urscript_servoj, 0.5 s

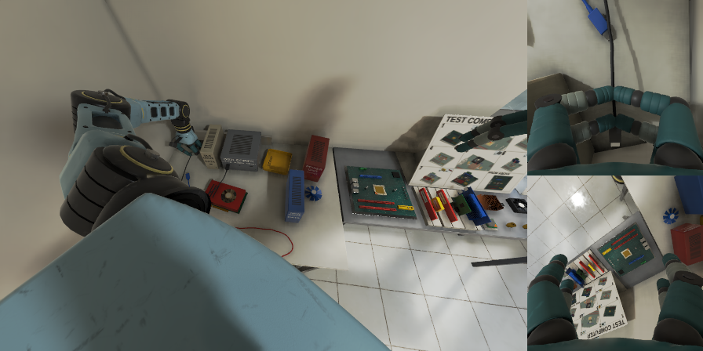R joints 94 27 -66 69 -96 115 131, 554 -173 426, 0 0 -100, 0 100 0, 112, tips 19 -66 131, 19 66 131, -19 66 131, -19 -66 131. L joints 30 81 -68 58 102 -64 -98, 288 636 45, -16 -6 -98, -34 94 0, 0, tips 19 4 110, 19 -6 110, -19 -6 108, -19 7 108. Torso joints 803. Base. Head 40 58. Camera 106 46 689, 40 34 -85, 64 -77 0
servoj([1.6437, 0.4663, -1.1588, 1.1974, -1.6774, 2.0081, 2.2920]) # right
rq_move(0) # right
set_thumb([0.019, -0.066, 0.131]) # right
set_index([0.019, 0.066, 0.131]) # right
set_middle([-0.019, 0.066, 0.131]) # right
set_ring([-0.019, -0.066, 0.131]) # right
servoj([0.5275, 1.4051, -1.1833, 1.0140, 1.7811, -1.1163, -1.7058]) # left
rq_move(255) # left
set_thumb([0.019, 0.004, 0.110]) # left
set_index([0.019, -0.006, 0.110]) # left
set_middle([-0.019, -0.006, 0.108]) # left
set_ring([-0.019, 0.007, 0.108]) # left
set_torso([0.803])
set_base([0.000, 0.000, 0.0000])
set_head([0.6981, 1.0128])

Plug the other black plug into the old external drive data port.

servoj([1.6434, 0.4678, -1.1584, 1.1998, -1.6770, 2.0080, 2.2928]) # right
servoj([0.5355, 1.4754, -1.1707, 1.0921, 1.7901, -1.1473, -1.6769]) # left
set_thumb([0.019, -0.005, 0.103]) # left
set_index([0.019, 0.008, 0.099]) # left
set_middle([-0.019, 0.004, 0.100]) # left
set_ring([-0.019, -0.003, 0.100]) # left
set_base([0.000, 0.000, 0.0001])
